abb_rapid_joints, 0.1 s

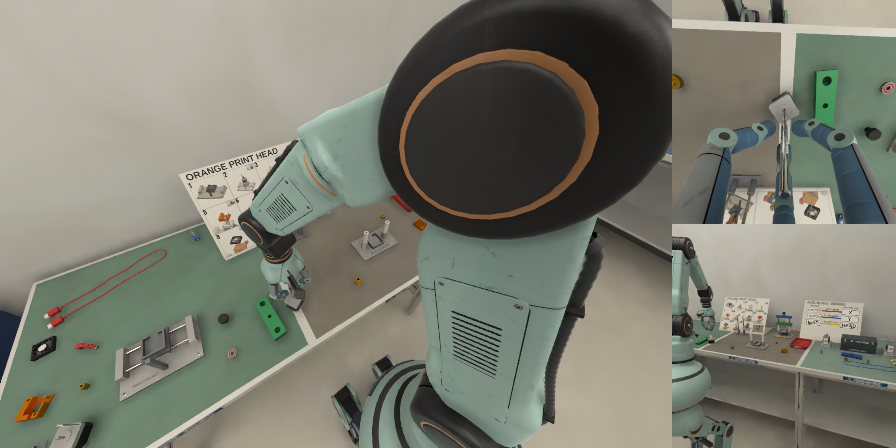R joints -21 7 124 -5 40 -37, 336 134 111, 1 0 -100, 47 88 0, 22, tips 0 -19 146, 16 9 147, -17 10 147. Torso joints 255. Base. Head -31 48. Camera 42 170 652, 57 -34 -74, -52 -86 0
MoveAbsJ [-21.2,6.9,124.2,-4.9,40.4,-37.2], vmax, fine, tool0;
g_MoveTo 22.3;
Set_thumb [0.0,-19.3,146.5];
Set_index [16.3,9.4,146.8];
Set_middle [-16.8,9.7,146.7];
Set_torso [255.0];
Set_base [0.0,0.0,0.0];
Set_head [-31.0,48.0];

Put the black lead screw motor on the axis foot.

MoveAbsJ [-21.2,7.7,124.7,-5.1,38.9,-37.1], vmax, fine, tool0;
g_MoveTo 13.0;
Set_thumb [0.0,-14.4,146.5];
Set_index [11.4,6.5,146.8];
Set_middle [-11.9,6.7,146.7];
Set_base [-0.1,0.1,0.0];
